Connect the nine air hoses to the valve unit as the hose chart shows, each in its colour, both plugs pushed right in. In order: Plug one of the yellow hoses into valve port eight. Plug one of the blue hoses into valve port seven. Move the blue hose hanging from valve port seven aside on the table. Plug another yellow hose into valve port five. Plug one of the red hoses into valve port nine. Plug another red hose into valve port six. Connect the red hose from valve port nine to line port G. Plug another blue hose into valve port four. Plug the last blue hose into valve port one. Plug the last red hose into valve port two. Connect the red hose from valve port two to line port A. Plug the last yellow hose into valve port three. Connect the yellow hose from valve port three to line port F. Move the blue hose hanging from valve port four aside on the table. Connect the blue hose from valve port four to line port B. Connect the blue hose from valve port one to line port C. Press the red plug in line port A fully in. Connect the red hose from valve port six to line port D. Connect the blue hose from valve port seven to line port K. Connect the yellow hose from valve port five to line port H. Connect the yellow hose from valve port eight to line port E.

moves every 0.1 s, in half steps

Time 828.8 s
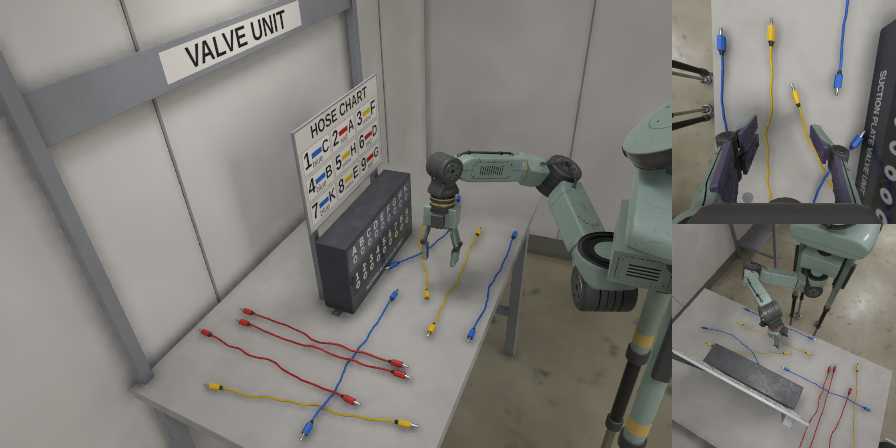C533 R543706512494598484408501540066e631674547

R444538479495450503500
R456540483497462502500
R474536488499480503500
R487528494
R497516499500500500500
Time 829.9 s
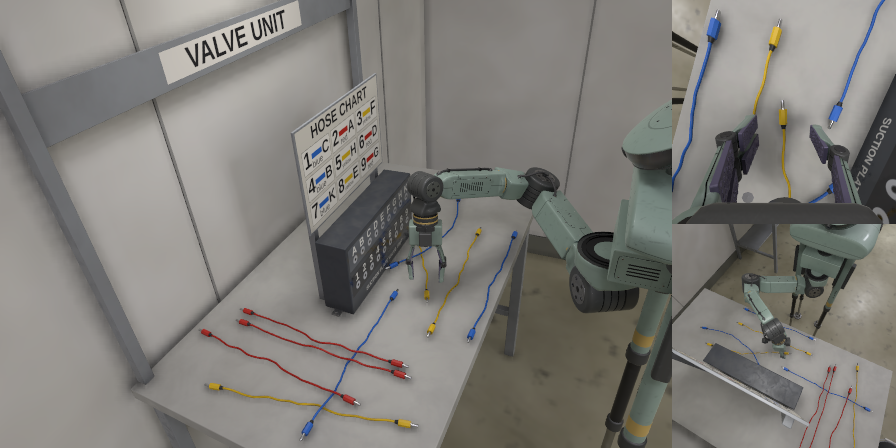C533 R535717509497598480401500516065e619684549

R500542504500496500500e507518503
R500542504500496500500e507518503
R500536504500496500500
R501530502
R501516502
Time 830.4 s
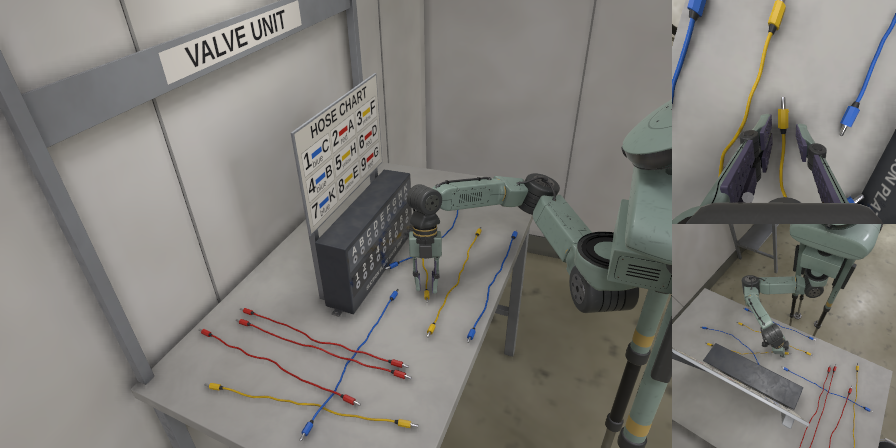C533 R535726509497598480401500513030e620689550

hold
hold
hold
R500502500
R500506500
R500508500
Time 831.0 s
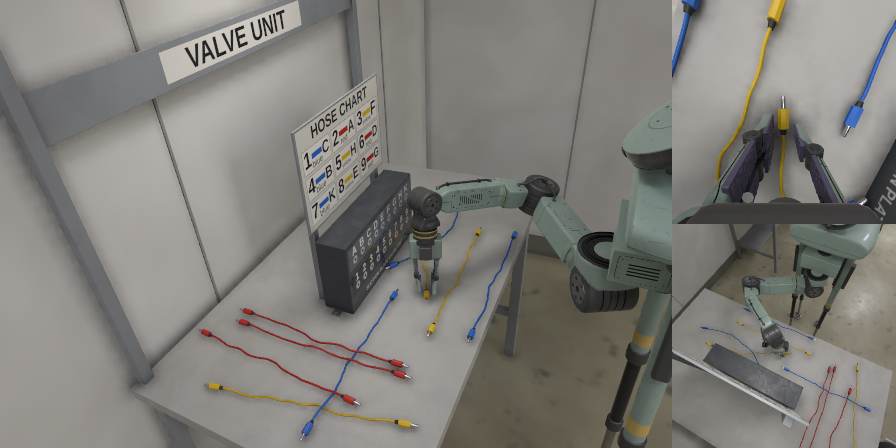C533 R535728510497598480401500513026e620689550

R500508500
R500506500
R500500500
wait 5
R500500500500500500497
R500502500
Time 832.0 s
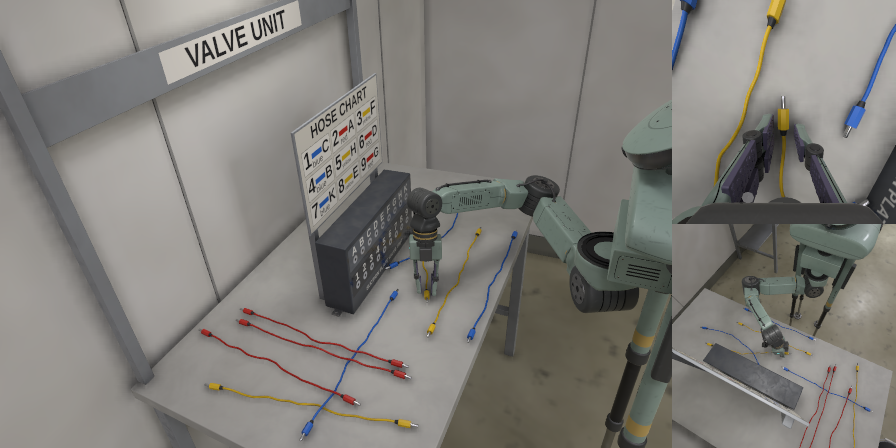C533 R535729510497598480401500513024e620690550

R502504499500498500476
hold
R499504498
hold
hold
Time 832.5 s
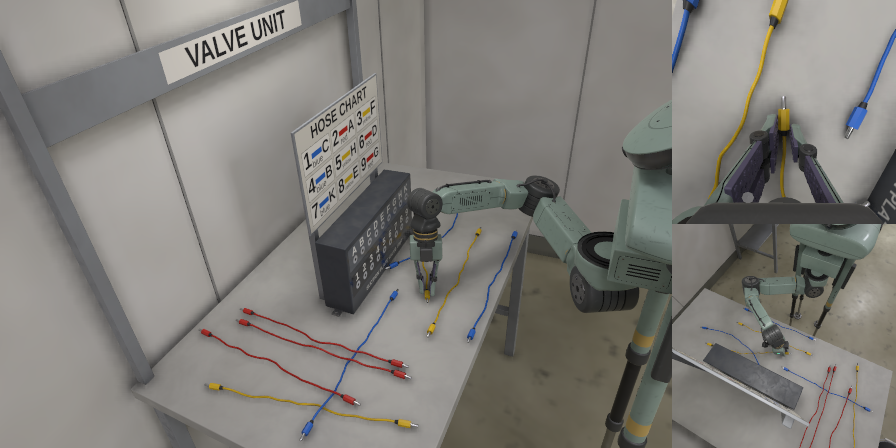C533 R536729510498598480401500512014e620690550

hold
hold
hold
R502480499500502500500
R508456497500508500500
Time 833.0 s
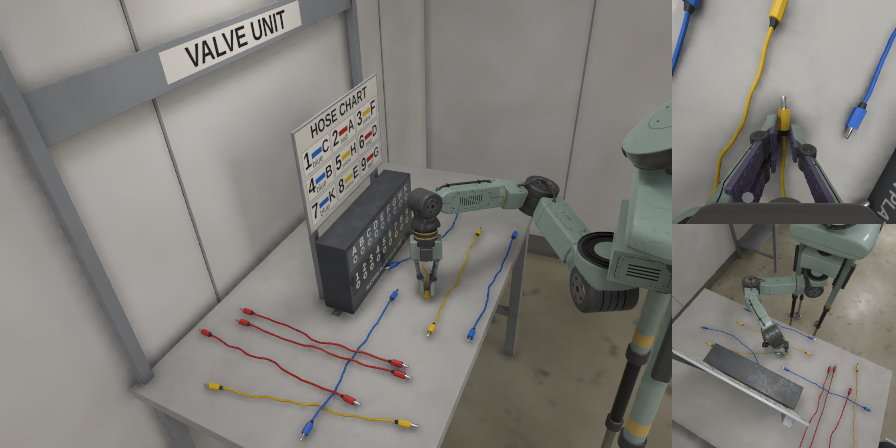C533 R536727509498598480401500513013e620689550

R532442491500524500500
R559442484500540500500e566460496
R580456480500554500500e595462493
R590468479498564501500e608466484
R590474486497570499500e615472477
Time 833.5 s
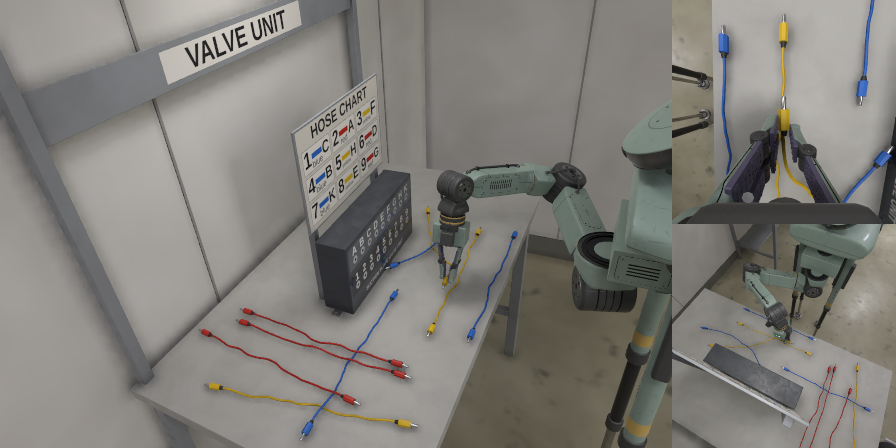C533 R552715506489598484414499550013e639680548

R585476501497572499500e612474467
R559480534499574498500e596472465
R529484565499574498500e570470468
R499490581497574499500e541468474
R479496587499574498500e513462483
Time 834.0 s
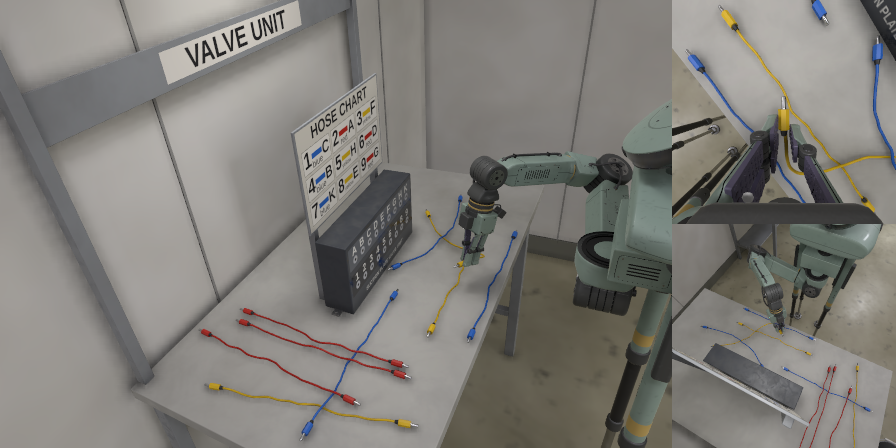C533 R564710516481598493465500594013e661673540

R465498588502574499500e493456488
R461500588503574501500e480462494
R456500591501572502500e464490511
R453500591501566502500e456498516
R452502589503558501500
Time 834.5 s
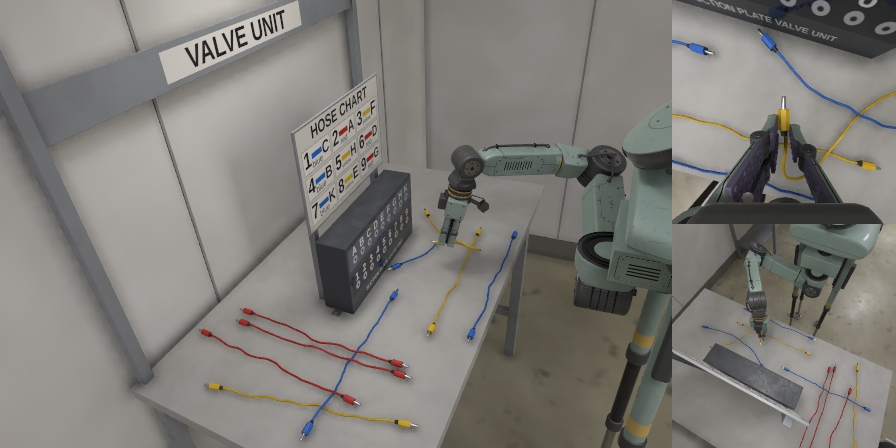C533 R553710540481598505530501595013e654666540

R452504582503544501500e449502516
R453506568503526501500e447526524
R455510552
R464510532
R473506517
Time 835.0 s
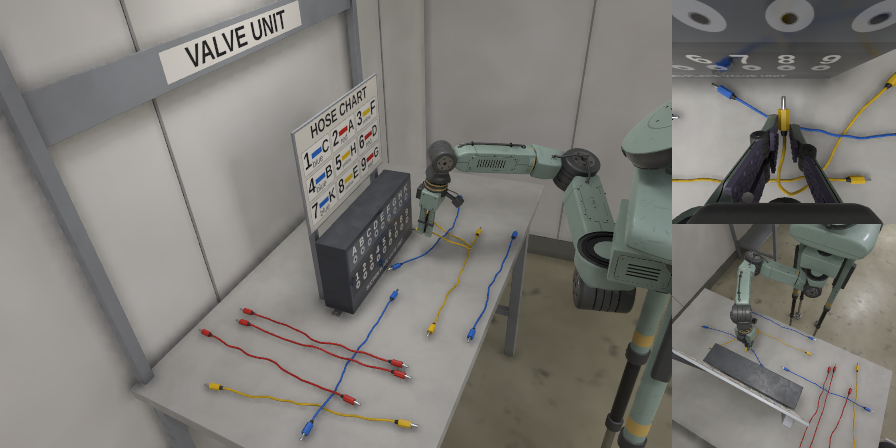C533 R543711556483598509550500587013e641670545

R485504507
hold
R500500500
hold
hold
hold
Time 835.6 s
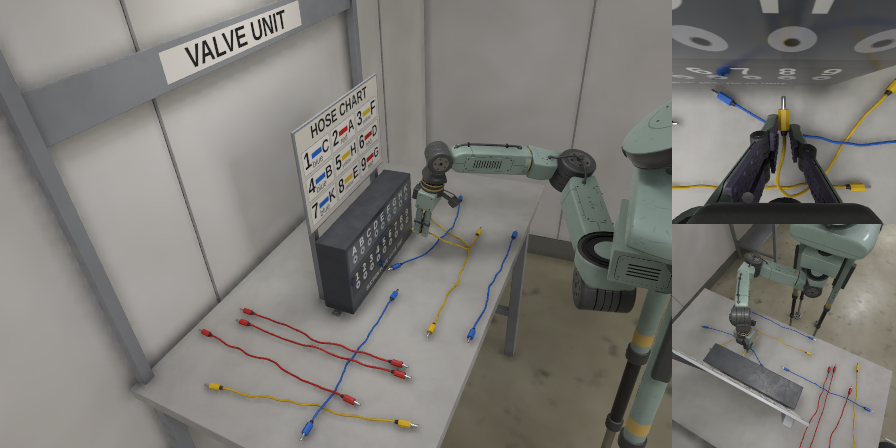C533 R540712557482598510549500587013e639670545

hold
R494500506500502500500
R489500509498504501500
R488500510
R489500509500502500500
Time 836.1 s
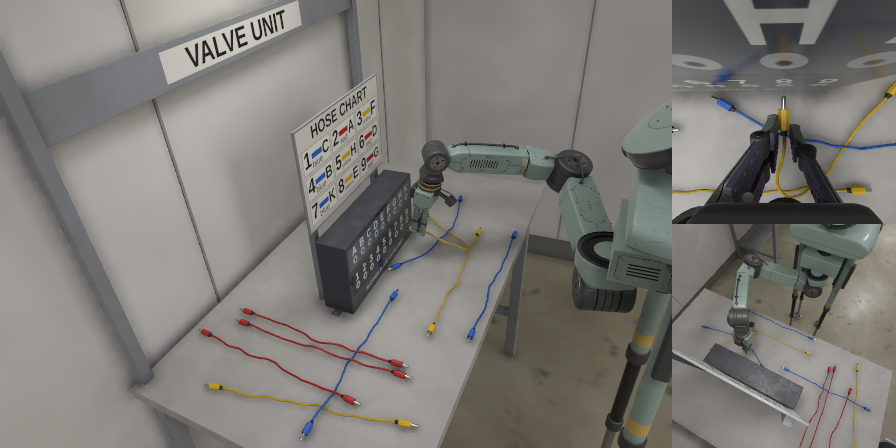C533 R538712559482598510551501586013e637670546

hold
hold
hold
hold
R497498502
R493500504
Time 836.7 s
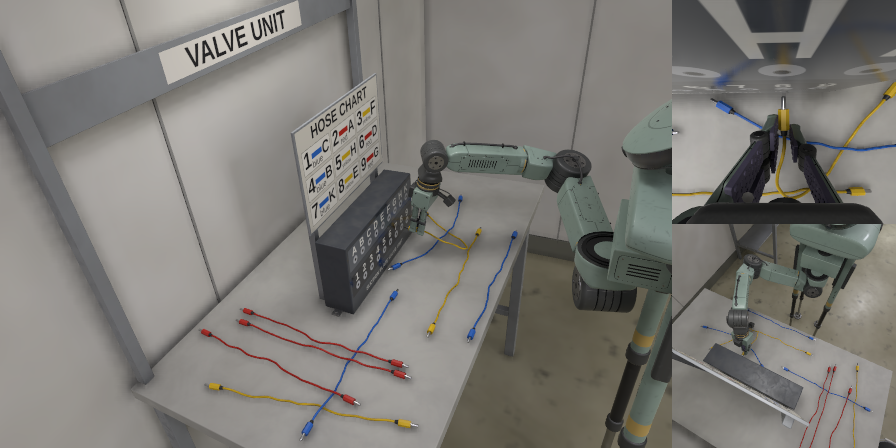C533 R538712559482598510551500586013e636670546

R490500506
R490500506
R490500506
R489500505
R489500505
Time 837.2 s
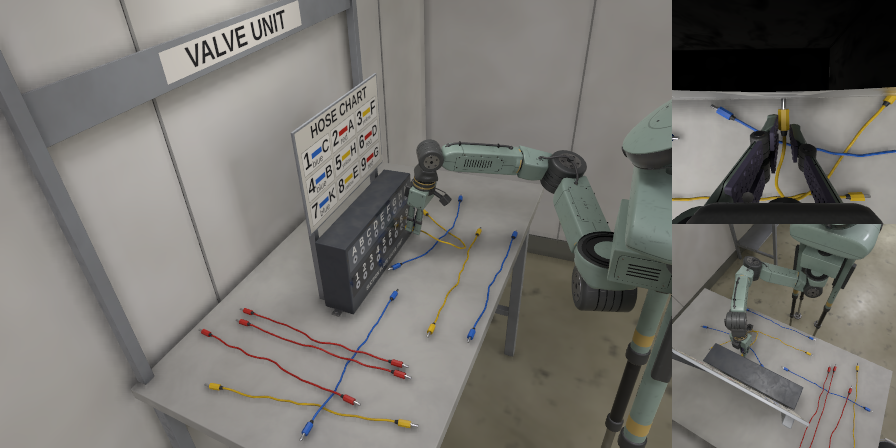C533 R535712561483598510551500586013e633671546

R490498506
R488498507e496494498
R485500510503500505500
R486498509
R485498510
